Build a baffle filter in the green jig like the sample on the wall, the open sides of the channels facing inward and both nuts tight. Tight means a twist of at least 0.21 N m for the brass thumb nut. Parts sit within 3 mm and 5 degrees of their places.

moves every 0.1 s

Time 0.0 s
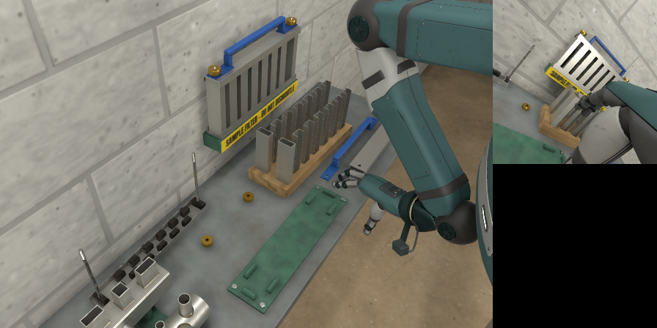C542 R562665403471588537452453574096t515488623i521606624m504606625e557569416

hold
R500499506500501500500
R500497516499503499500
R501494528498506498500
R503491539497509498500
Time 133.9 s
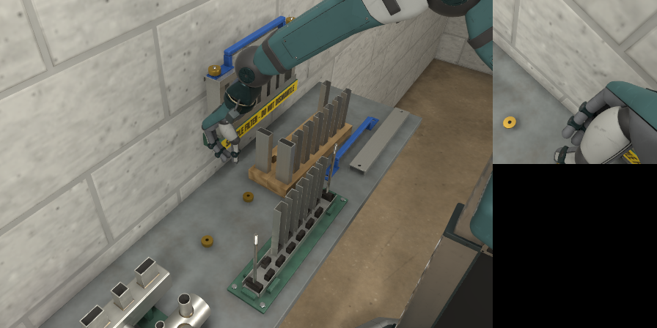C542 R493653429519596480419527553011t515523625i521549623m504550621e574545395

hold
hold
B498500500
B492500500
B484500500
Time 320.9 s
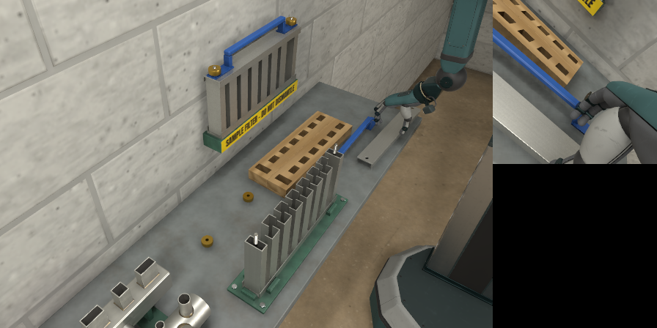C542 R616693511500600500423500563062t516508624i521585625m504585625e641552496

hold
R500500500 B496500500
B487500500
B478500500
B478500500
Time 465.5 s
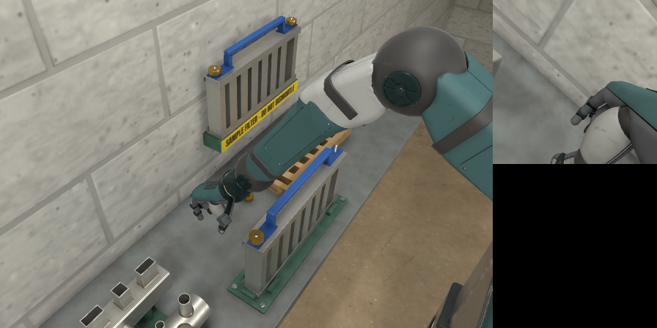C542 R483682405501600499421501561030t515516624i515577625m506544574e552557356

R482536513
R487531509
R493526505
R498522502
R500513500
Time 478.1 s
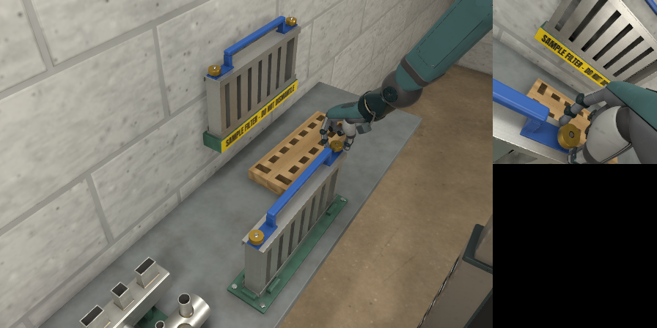C542 R559658446500600500438500579006t499532624i532562625m506544570e608530389

Rt511513498i492486496
Rt512508500i493488497
Rt511508499i493489496
Rt512508499i493489496
Rt512509497i493489495
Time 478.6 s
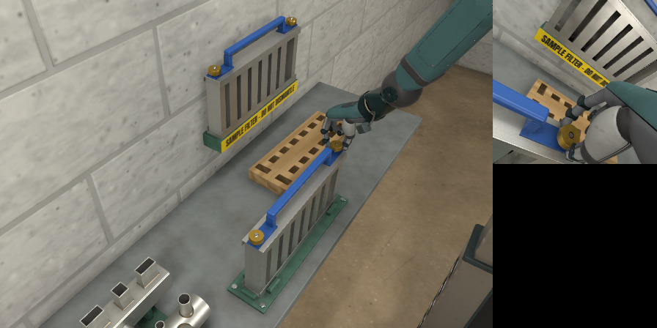C542 R559658446500600500438500579005t503533624i528562625m506544570e608530389

Rt513510497i493489495
Rt513511496i493488495
Rt512512496i493487495
Rt511514495
Ri497486496
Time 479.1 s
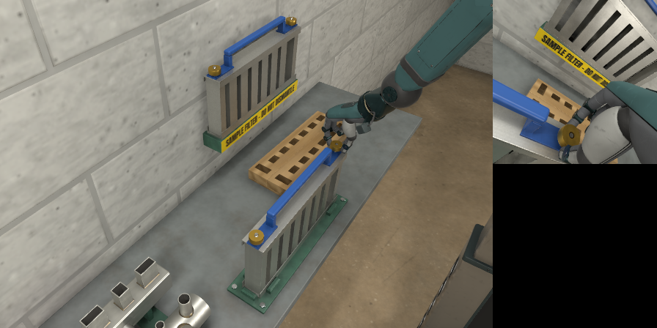C542 R559658446500600500438500579012t511528624i518566625m506544570e608531389

Rt503499500i498500500
Rt501496500i499503500
Rt500496500i500503500
Rt496498500i505502500
Rt490501500i511498500
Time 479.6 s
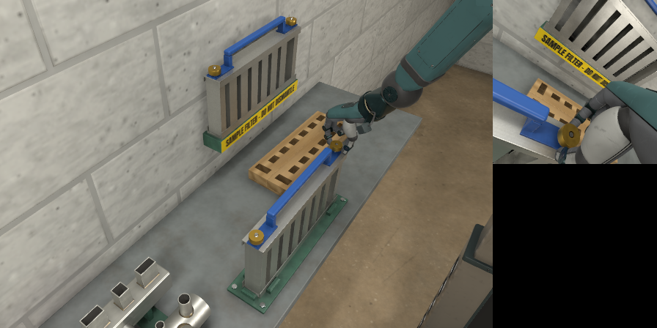C542 R559658446500600500438500579018t513524624i516570625m506544570e608530389

Rt485505500i514494500
Rt486508499i512492499
Rt495509500i505492499
Rt504512500i497489498
Rt511514499i493486497
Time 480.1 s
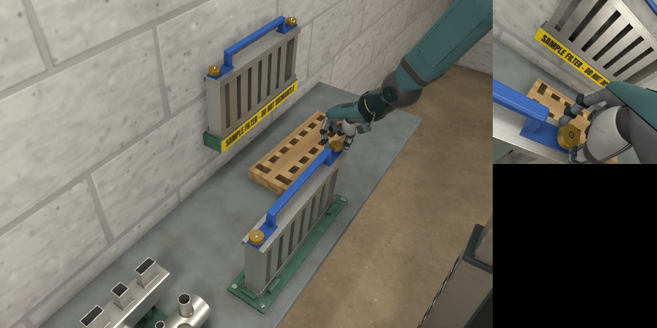C542 R559658446500600500438500579004t499534624i531561625m506544570e608530389

Rt513509499i493488496
Ri493489496
hold
Rt512508498i493489495
Rt513509497i493488495
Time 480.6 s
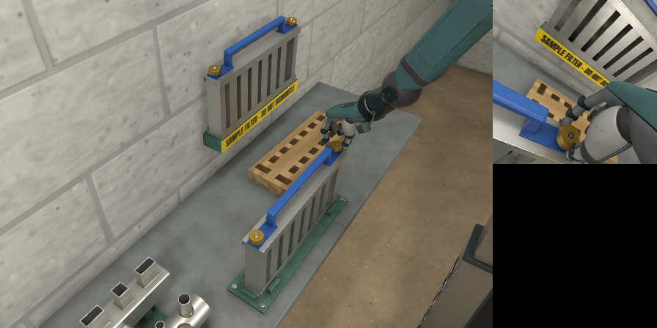C542 R559658446500600500438500579006t503533624i527563626m506544570e608530389

Rt513510497i492488495
Rt512511496i493487495
Rt511513495
Rt509514495i497486495
Rt503499500i497500500
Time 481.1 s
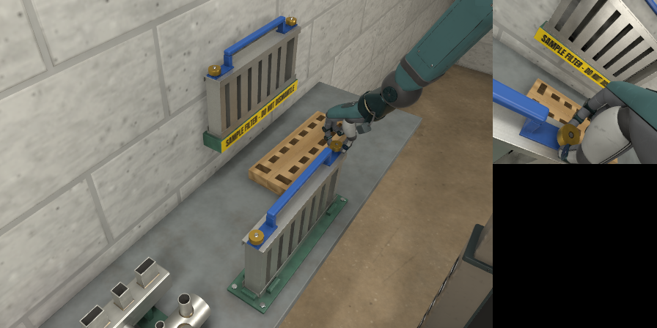C542 R559658446500600500438500579011t512529624i518566625m506544570e608531390

Rt501497500i498502500
Rt501495500i500504500
R501500500t498496499i502502499
Rt492499500i508500500
Rt486504500i513496500
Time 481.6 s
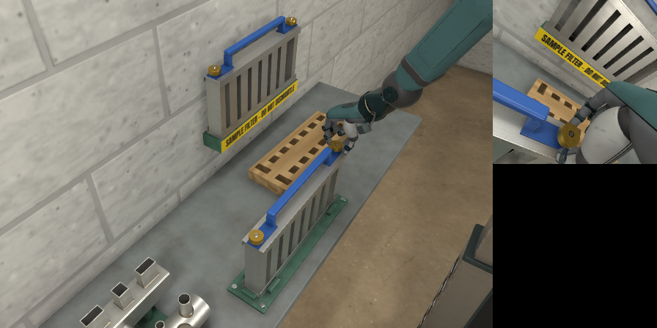C542 R559658446500600500438500579018t511524624i518570625m506544570e608530389

Rt485508500i514493500
Rt491509500i508492499
Rt501510500i500490499
Rt509513499i494487497
Rt511513498i492485496
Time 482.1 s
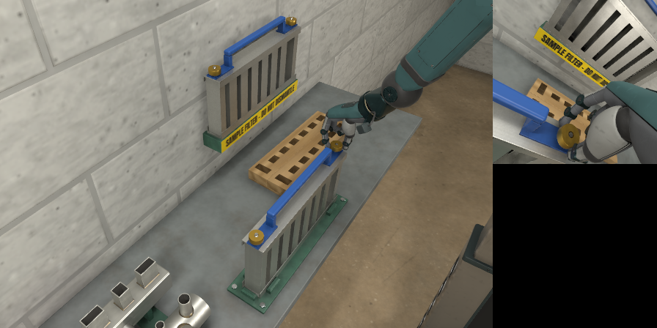C542 R559658446500600500438500579002t501535624i530561625m506544570e608531389

Rt511507499i493489496
hold
Rt511507498i493489495
Rt511508497i493489495
Rt512509497i493489495
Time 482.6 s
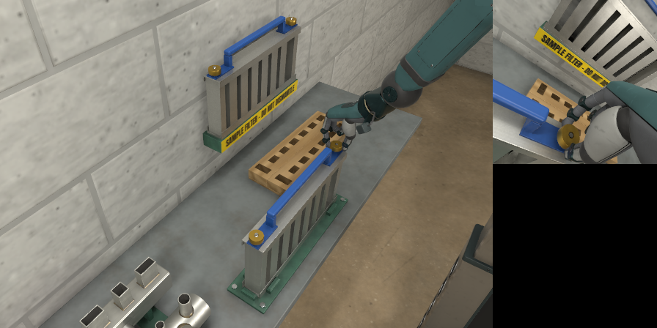C542 R559658446500600500438500579007t505532624i525563625m506544570e608531389

Rt512511496i494488495
Rt512512496i495487495
Ri496486496
Rt508514496
Rt502498500i498501500
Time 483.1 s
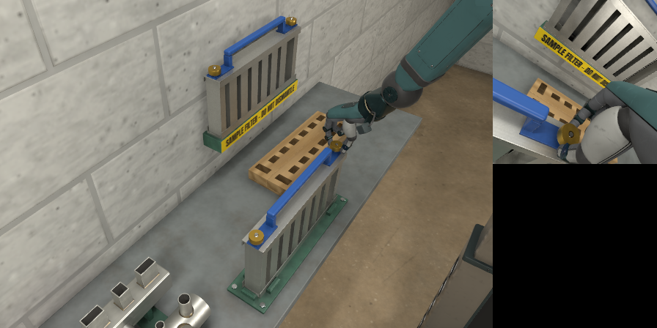C542 R559659446500600500438500579011t514529624i516566625m506544570e608531390

Rt500495500i499504500
Rt499495500i501504500
R500500500t494497500i506501500
Rt488501500i512498500
Rt485506500i514494500
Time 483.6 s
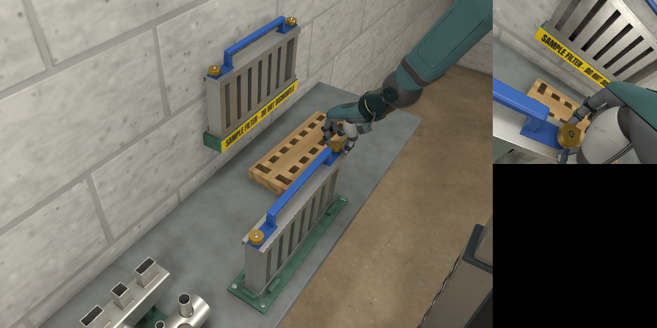C542 R559658446500600500438500579018t508524624i522569625m506544570e608531390

Rt488509499i510492499
Rt497510500i503491499
Rt506512499i496488497
Rt511513498i493486496
Rt511508499i493489496
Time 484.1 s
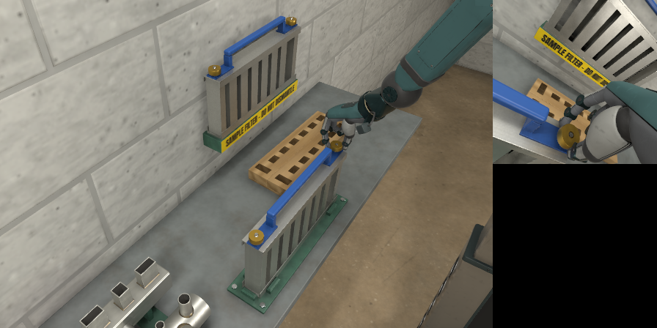C542 R559659446500600500438500579001t501536624i530560625m506544570e608531390

Rt511507499
Rt511507499i493490496
Rt512508498i493489496
Rt512509497i493489495
Rt512510496i493488495
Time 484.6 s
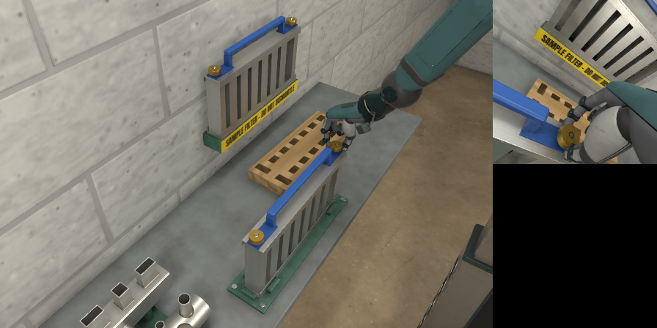C542 R559658446500600500438500579007t505531624i524563625m506544570e608531390

Rt513512496i494488495
Ri495487496
Rt510514496
Rt503499500i497500500
Rt502496499i499503499
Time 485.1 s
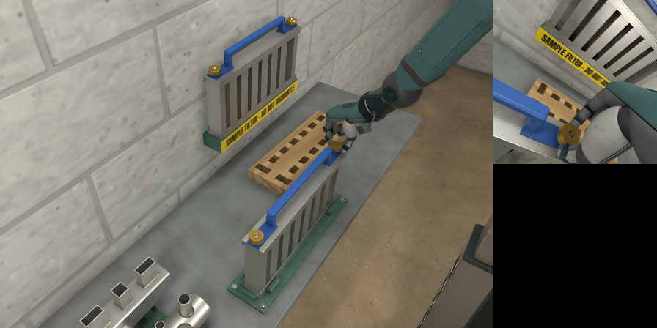C542 R559659446500600500438500579013t514528624i515567625m506544570e608531390

Rt501495499i500504499
Rt497497500i504502500
Rt490500500i509499500
Rt485505500i514495500
Rt486508500i513492500
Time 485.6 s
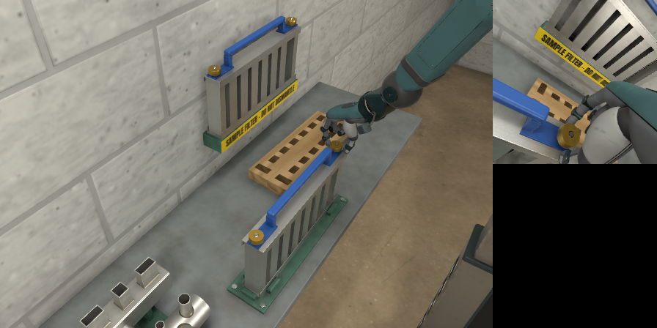C542 R559659446500600500438500579018t508524624i522569625m506544570e608531390

Rt493509500i507492500
Rt502511499i498490498
Rt510514499i493487497
Rt511513498i492486495
Rt511507499i493489496
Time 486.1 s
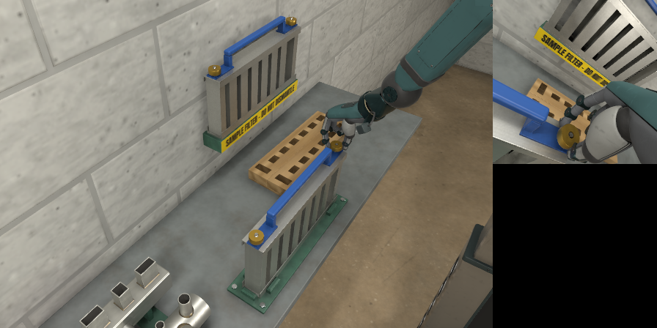C542 R559658446500600500438500579002t501535624i530561625m506544570e608531390

Rt511507499
Rt512508498i493489495
Rt512509497i493489495
Rt513510497i493488495
Rt513511496i493487495
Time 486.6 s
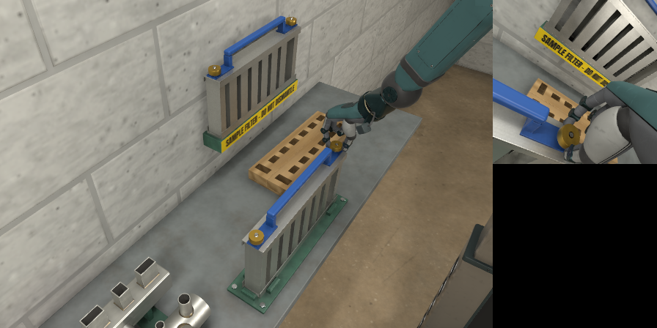C542 R559659446500600500438500579009t506531624i523564625m506544570e608531390

Rt513512496
Rt511514496i496486496
hold
Rt502497500i498502500
Rt501495500i500504500
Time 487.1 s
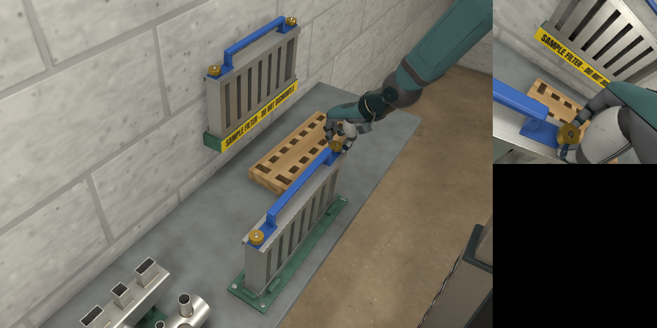C542 R559659446500600500438500579012t514528624i515567625m506544570e608531390

Rt499495500i502503500
Rt493498500i507501500
R500500500t487503500i513497500
Rt485507500i514493500
Rt490508499i510492499
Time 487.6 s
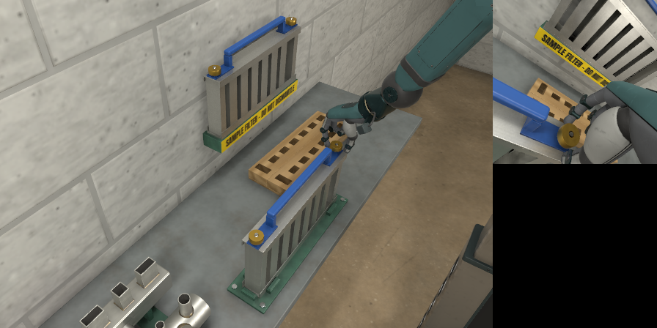C542 R559659446500600500438500579014t502527624i528567626m506544570e608531390

Rt499510499i502491498
Rt507513499i495488497
Rt511514499i492485496
Rt512508500i493488497
Rt512507499i493489496
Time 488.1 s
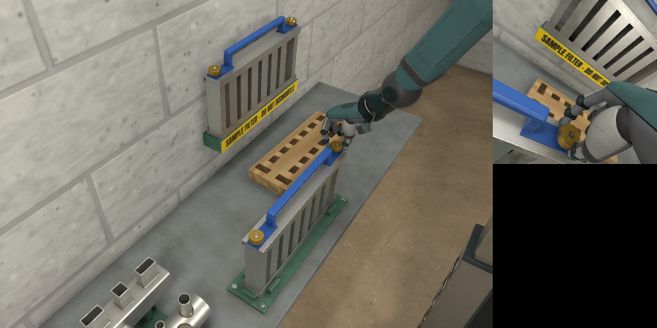C542 R559658446500600500438500579003t501535624i530561625m506544570e608531390

Ri492489495
Rt511509497i492488495
Rt512510497i493488495
Rt512511496i494487495
Rt511512496i494487495
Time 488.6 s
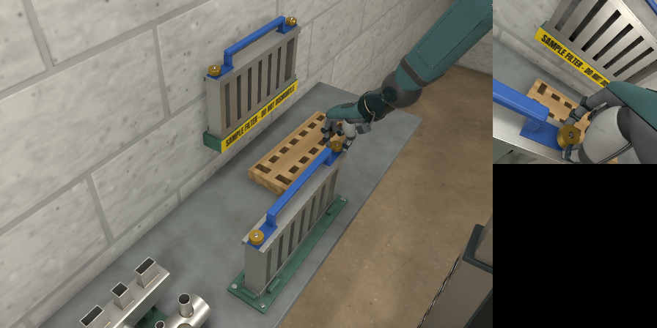C542 R559659446500600500438500579010t508530624i523565625m506544570e608531390

Rt510513495i495486495
hold
Rt502498500i497500500
Rt500495500i499503500
Rt499495500i500504500
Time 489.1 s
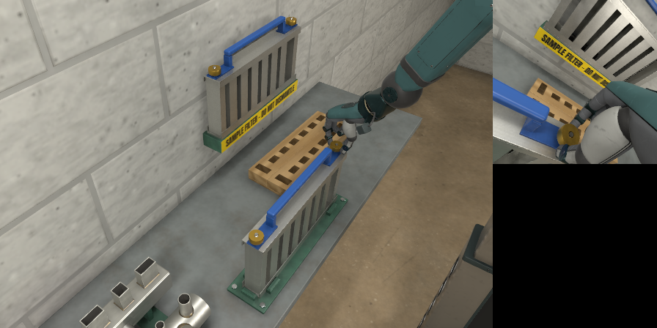C542 R559659446500600500438500579015t515526624i515568625m506544570e608531390

Rt495497500i504502500
Rt489501500i510499500
Rt485506500i514494500
Rt487508500i513492500
Rt495509500i505491499
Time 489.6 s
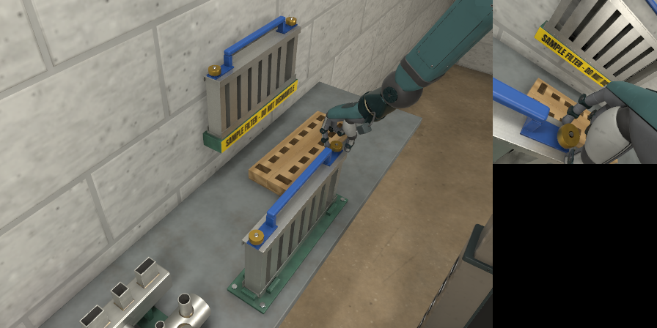C542 R559659446500600500438500579012t499528624i530565626m506544570e608531390

Rt504512499i497489497
Rt511514498i493486496
Rt512508499i493488496
hold
Rt511507499i493490496
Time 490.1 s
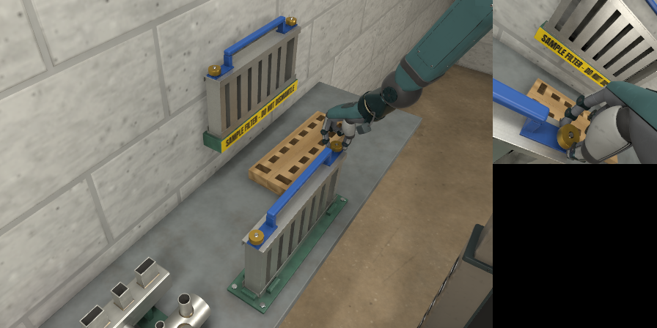C542 R559659446500600500438500579003t502535624i529560625m506544570e608531390

Rt511508498i493490496
Rt512509497i493489495
Rt512510496i493488495
Rt512511496i493488495
Rt512512496
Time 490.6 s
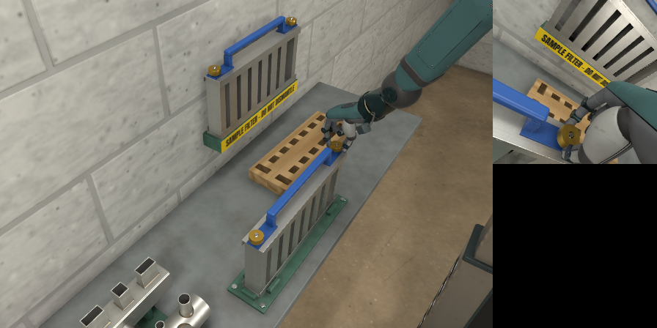C542 R559659446500600500438500579010t509530624i520565625m506544570e608531390

Ri497486496
Rt503499500i497500500
Rt501497500i498502500
Rt501495499i500504499
Rt498496499i502503499
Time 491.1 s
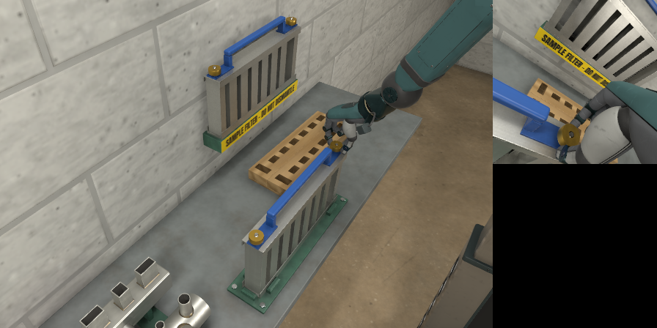C542 R559659446500600500438500579015t514526624i515568625m506544570e608531390

Rt492499500i508500500
Rt486504500i513496500
Rt485508500i514492500
Rt491509500i508492500
Rt501510500i500490499
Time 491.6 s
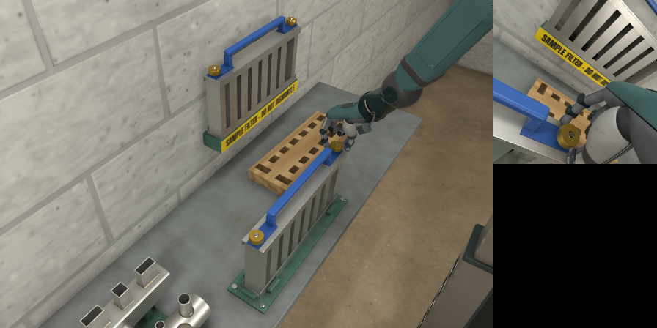C542 R559659446500600500438500579009t498530624i531563625m506544570e608531390

Rt509513499i494487497
Rt511513498i492486495
Rt511507499i493489496
Rt511507499
Rt512507499i494489496
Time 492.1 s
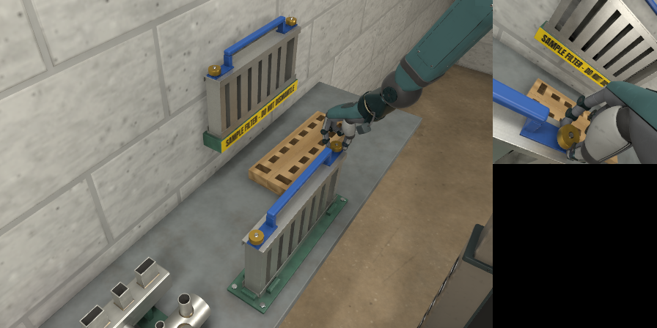C542 R559659446500600500438500579004t502534624i528561625m506544570e608531390

Rt512508498i493489496
Rt513509497i493489495
Rt513511496i493488495
Rt512512496i494487495
Rt511513495
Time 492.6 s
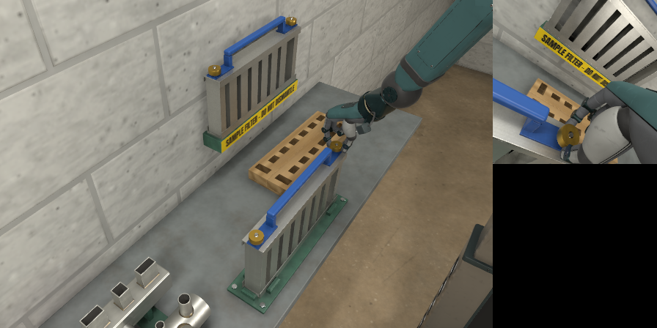C542 R559659446500600500438500579011t510529624i519565625m506544570e608531390

Ri498486495
Rt503498500i498501500
Rt502496500i499504500
Rt500496500i501504500
R500500500t494498500i505502500
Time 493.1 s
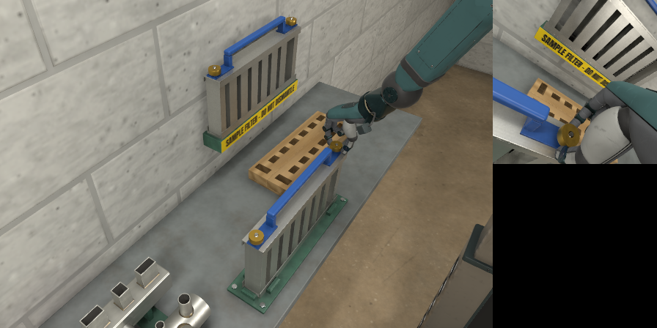C542 R559659446500600500438500579017t515525624i516569625m506544570e608531390

Rt487502500i511498500
Rt484506500i514493500
Rt489508500i511492499
Rt497510500i503491499
Rt506512499i496489497
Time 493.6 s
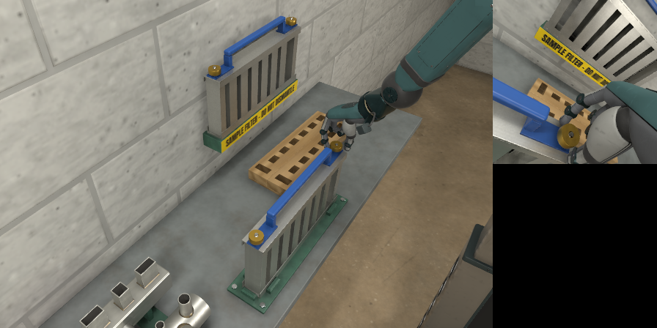C542 R559659446500600500438500579007t498531624i531562625m506544570e608531390

Rt511514498i493486496
Rt512508499i493488496
hold
Rt511507499i493489496
Rt512508498i493489496
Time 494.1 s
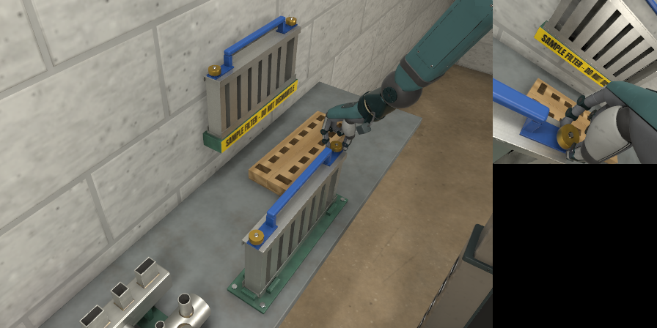C542 R559659446500600500438500579005t502533624i528562625m506544570e608531390

Rt513509497i493489495
Rt513511496i493488495
Rt513512496i494487495
Rt512513496i495486495
Ri497486496
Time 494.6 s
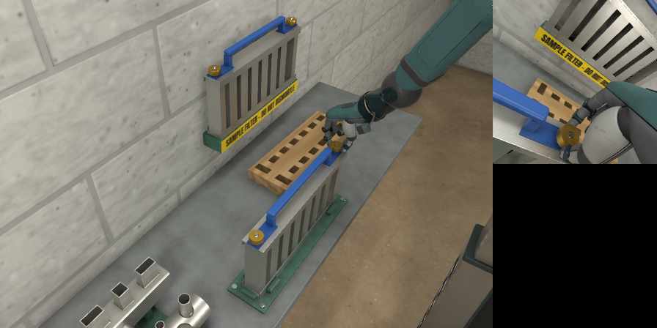C542 R559659446500600500438500579011t511529624i517566625m506544570e608531390

Rt504499500i497500500
Rt502496500i499503500
Rt501495500i500504500
Rt498497499i504502499
Rt491500500i510499500
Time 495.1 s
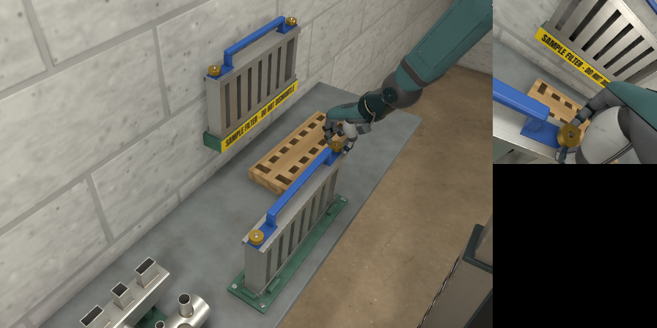C542 R559659446500600500438500579018t514524624i516570625m506544570e608531390

Rt485505500i514495500
Rt485508500i513492500
Rt493509499i507492499
Rt503511499i499490498
Rt510513499i493487497
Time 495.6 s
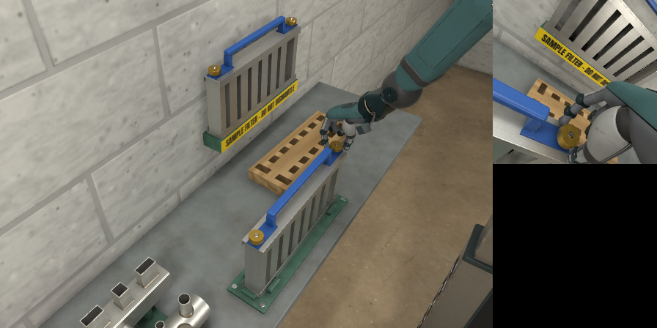C542 R559659446500600500438500579006t498532624i532562625m506544570e608531390

Rt511512499i492486496
Rt512507500i493489497
Rt512507499i493489496
Rt513508498i493488495
Rt512509497i493488495
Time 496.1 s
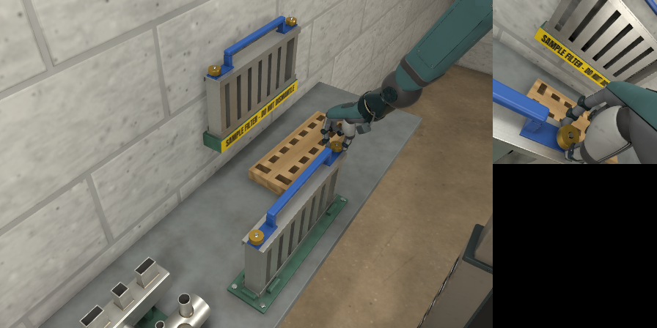C542 R559659446500600500438500579006t504532624i527563626m506544570e608531390

Rt512510497i493488495
Rt512511496i493487495
Rt511513496i494486495
Rt510514495
Ri499486495
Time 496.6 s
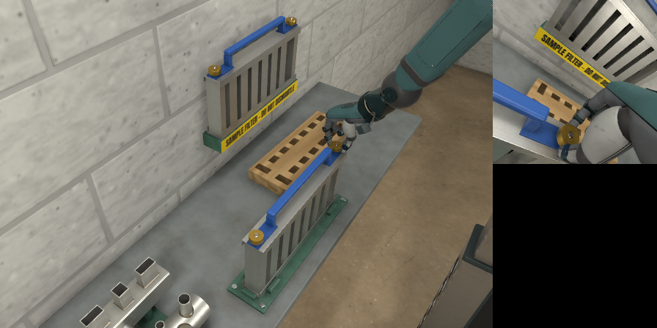C542 R559659446500600500438500579011t514529624i516566625m506544570e608531390

Rt501497499i499502499
Rt499494500i499504500
Rt497495500i501503500
Rt493498500i507501500
Rt487503500i513497500
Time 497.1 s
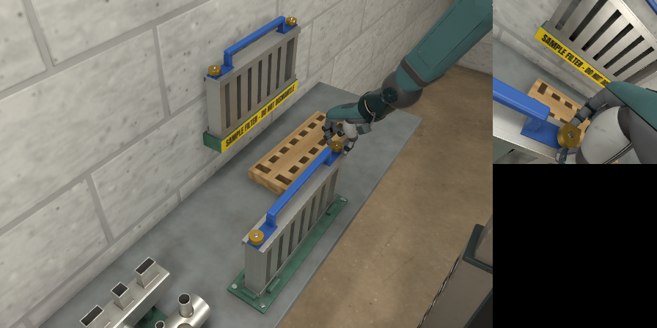C542 R559659446500600500438500579018t512524624i518570625m506544570e608531390

Rt485507500i514493500
Rt489508500i509492500
Rt499510500i502491499
Rt508513499i495488497
Rt511514498i492486496
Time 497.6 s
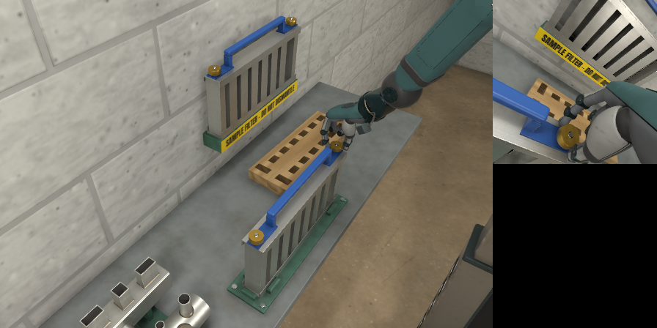C542 R559659446500600500438500579002t501535624i531560625m506544570e608531390

Rt511507499i493489496
hold
Rt512507499i494490496
Rt512508498i493490496
Rt512509497i492489495
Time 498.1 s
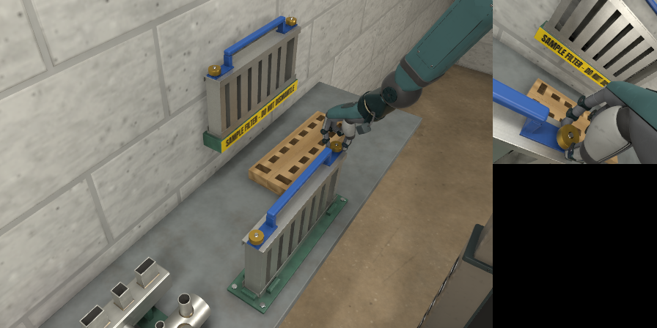C542 R559659446500600500438500579006t504533624i526562625m506544570e608531390

Rt512510496i493488495
Rt512512496i494487495
hold
Rt509514496i498486496
Rt502498500i497501500
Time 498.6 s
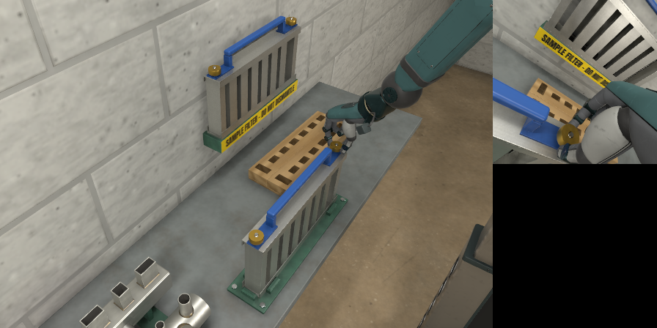C542 R559659446500600500438500579011t514528624i516566625m506544570e608531390

Rt501495499i498504499
Ri500504499
Rt496497500i505502500
Rt489501500i511499500
R500500500t485506500i514494500
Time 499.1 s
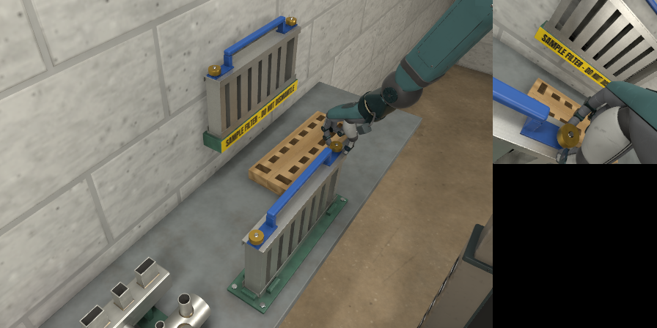C542 R559659446500600500438500579018t510524624i521570625m506544570e608531390

Rt486508500i512492500
Rt495509500i505491500
Rt504512499i497489498
Rt511514498i493486496
Rt512508499i493489496
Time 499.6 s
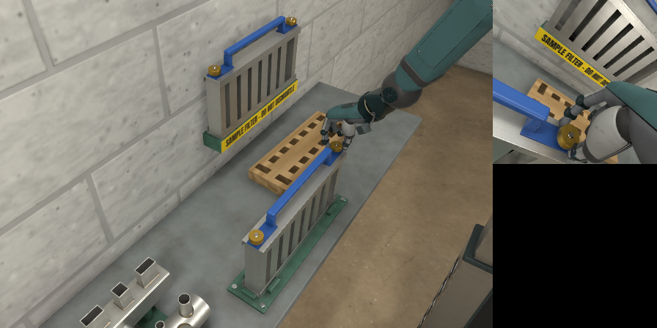C542 R559659446500600500438500579001t501536624i530560625m506544570e608531390

hold
Rt511507499i493490496
Rt512508498i493489495
Rt512509497i492489495
Rt513510497i493488495
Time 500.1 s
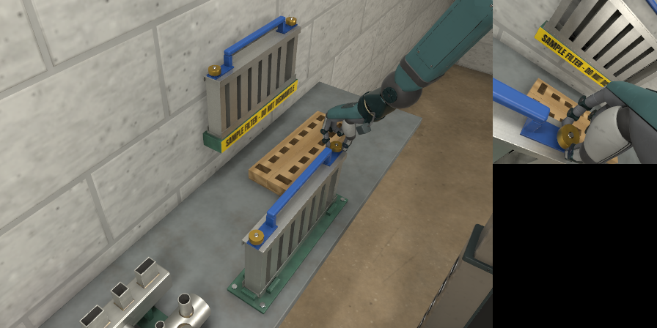C542 R559659446500600500438500579007t505532624i525563625m506544570e608531390

Rt513511496i494488495
R501500500t512513496i495487496
Ri496486496
Rt504499500i496500500
Rt502497499i498502499
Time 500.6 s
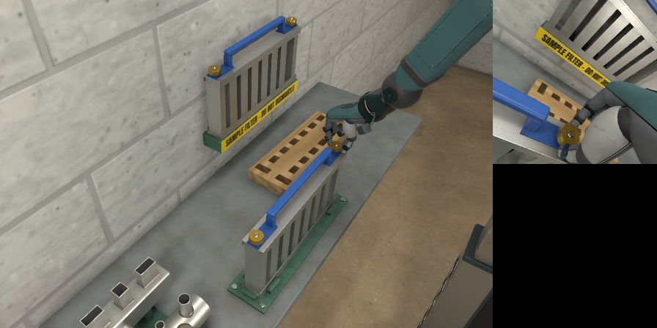C542 R559659446500600500438500579012t513528624i516567625m506544570e608531390

Rt501495499i499504499
Rt498497500i502502500
Rt492499500i508500500
Rt486504500i513496500
Rt485508500i514493500
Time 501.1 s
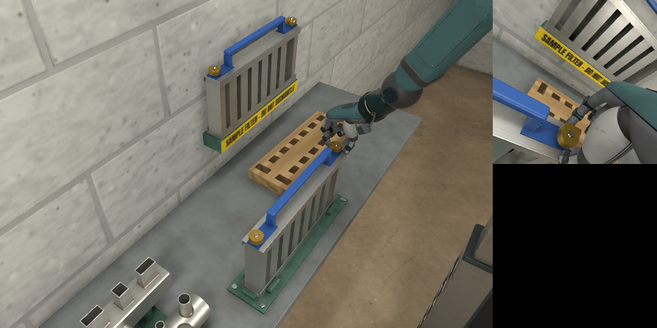C542 R559659446500600500438500579017t506524624i523569625m506544570e608531390

Rt491509500i508492500
Rt501511500i500490499
Rt509513499i494487497
Rt511513498i492485495
Rt512507499i494489496
